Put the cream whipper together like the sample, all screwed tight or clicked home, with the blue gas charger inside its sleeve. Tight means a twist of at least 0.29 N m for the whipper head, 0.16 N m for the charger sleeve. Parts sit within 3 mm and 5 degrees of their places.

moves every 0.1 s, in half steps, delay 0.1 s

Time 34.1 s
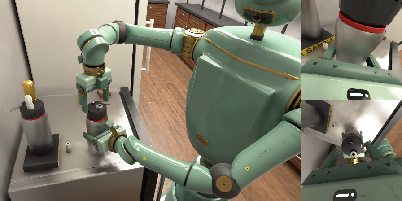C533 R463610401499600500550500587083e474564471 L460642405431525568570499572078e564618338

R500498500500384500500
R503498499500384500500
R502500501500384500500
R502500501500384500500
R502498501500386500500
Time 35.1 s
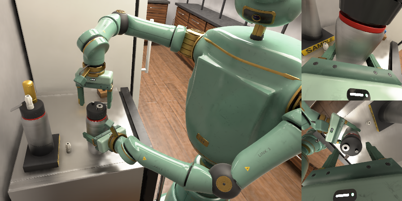C533 R463610400500600500400500493083e475554472 L460642405431525568570499572078e564618338

R503498499500384500500
R502498501500384500500
R502500501500384500500
R500498500500384500500
R502498501500384500500
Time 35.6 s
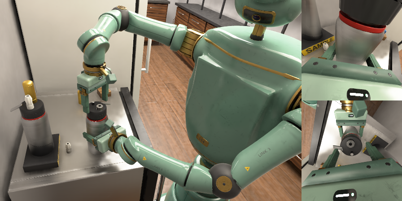C533 R464610400500600500459500409083e475550472 L460642405431525568570499572078e564618338

R502498501502384501500
R503506499502388501500
R501522498500398500500
R500530500500418500500
R501520503500456500500
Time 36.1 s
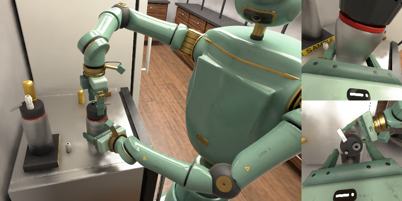C533 R464612400499600500558500419083e476548471 L459642405431525568570499572078e564618338

R502506501
hold
hold
R502500501500500500460
R502500501500500500460
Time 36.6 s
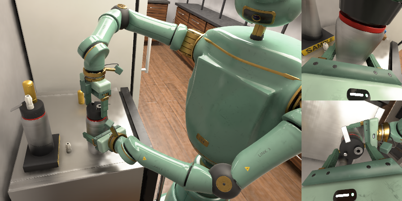C533 R464615400499600500573500431083e476549471 L459642405431525568570499572078e564618338

R502500501500500500460
R500500500502500501490
R500500500502504501490
R500500500500536500490
R500500500500578500500
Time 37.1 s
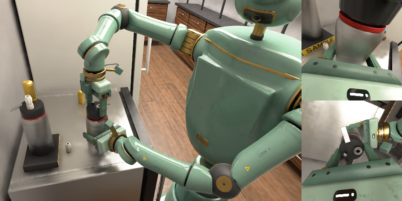C533 R464615400500600500570500429069e476549471 L459642405431525568570499572078e564618338

R500500500500602500500
R500500500500608500500
R502500501500608500500
R502500501500608500500
R502500501500608500500
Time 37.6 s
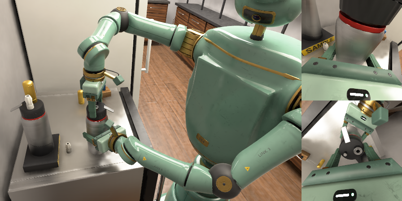C533 R464615400500600501483501401069e475552471 L459642405431525568570499572078e564618338

R500500500500608500500
R500500500500608500500
R501500498499608502500
R501500498499608502500
R501500498499608502500
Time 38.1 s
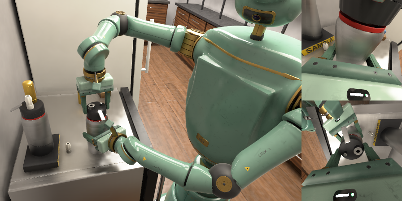C533 R464615400500600501408501462069e475555472 L459642405431525568570499572078e564618338

R499500497497606501500
R499500497497606501500
R499500497499608502500
R499500497499608502500
R499500497499606502500
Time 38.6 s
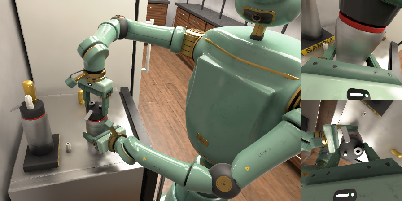C533 R463615400501600500418501557069e474560472 L459642405431525568570498572078e564618338

R498500499499608502500
R498500499499608502500
R498500499499608502500
R498500499499606502500
R498500499499608502500
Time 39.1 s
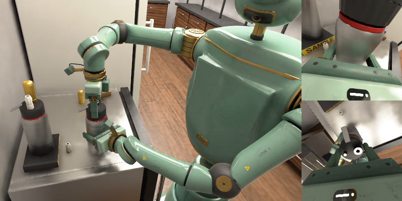C533 R463615401500600500504500600069e474564472 L459642405431525568570499572078e563618338

R498500499499608502500
R498500499499608502500
R498500499499608502500
R498500499499608502500
R498500499499606502500
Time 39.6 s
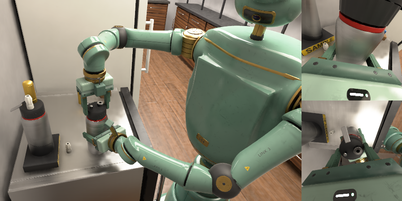C533 R464615401500600500591500541069e474571471 L459642405431525568570499572078e564618338

R498500499499606502500
R498500499499608502500
R498500499499608502500
R500500500499606502500
R500500500498602503500e507542492
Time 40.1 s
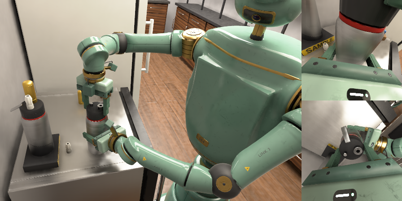C533 R464615400500600501589500455069e475575470 L459642405431525568570499572078e564618338

R500500500499572502500e507548488
R500500500499532502500
hold
hold
R498500499500500500514
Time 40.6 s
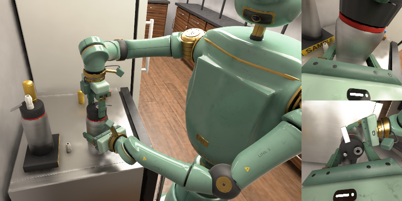C533 R464615400500600501562501422069e476582468 L460642405431525568570499572078e564618338

hold
hold
R503498499
R503492499499488502500
R503476499499452502500
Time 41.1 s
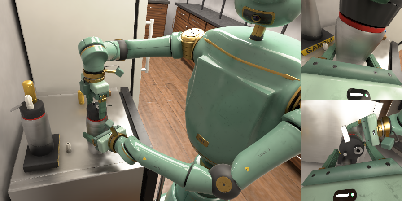C533 R464615400500600501563501422083e476582468 L460642405431525568570499572078e564618338

R503468499500418500500e491452507
R502476501501396498500
R502488501500386500500
R500494500500384500500
R501496503500382500500
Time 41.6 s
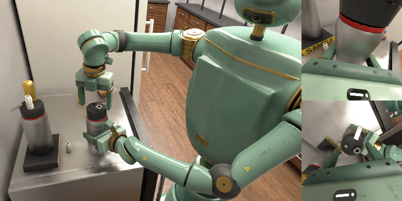C533 R464610400499600500600501496083e474573469 L460642405431525568570499572078e564618338

R502498501500382500500
R502498501500382500500
R500498500500384500500
R500498500500384500500
R502498501499382502500
